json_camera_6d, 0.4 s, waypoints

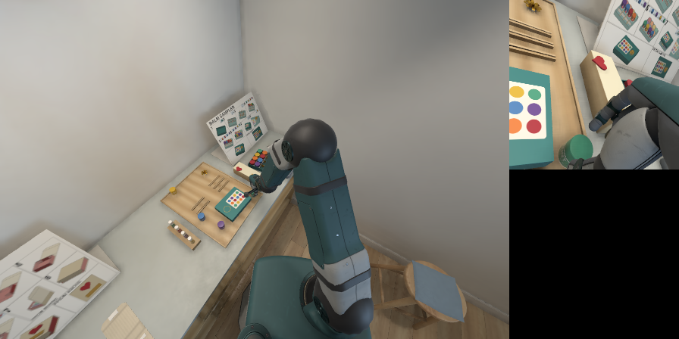R -6 107 887, -6 64 76, -27 -75 61, 26, tips 15 19 125, 15 75 126, 6 44 74. Base. Head 9 51. Camera 815, 0 -63 -78
{"arm": {"position": [-0.006, 0.107, 0.887], "rotation": [-0.960, 0.167, -0.223, -0.271, -0.746, 0.608], "gripper": 0.026, "thumb": [0.015, 0.019, 0.125], "index": [0.015, 0.075, 0.126], "middle": [0.006, 0.044, 0.074]}, "base": [0.000, 0.000, 0.000], "head": [0.159, 0.890]}

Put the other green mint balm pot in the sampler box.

{"arm": {"position": [-0.006, 0.113, 0.895], "rotation": [-0.960, 0.167, -0.223, -0.271, -0.747, 0.607], "gripper": 0.001, "thumb": [0.015, 0.028, 0.125], "index": [0.015, 0.065, 0.126], "middle": [0.006, 0.044, 0.074]}, "base": [0.000, 0.000, 0.000], "head": [0.159, 0.890]}
